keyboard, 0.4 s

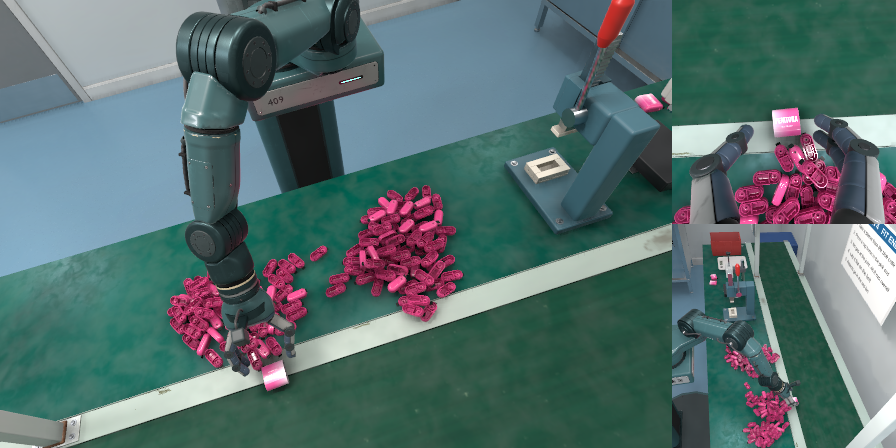R -188 620 177, 14 84 -53, -97 -1 -26, 61, tips 0 -39 123, 10 37 123, -10 37 123. Camera 1441, -10 82 57, 99 12 0

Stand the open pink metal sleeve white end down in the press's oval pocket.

> d1 f17 s9 i10 q2 j4 x11 thumb 0 3 -1 index 0 -2 0 middle 0 -2 0
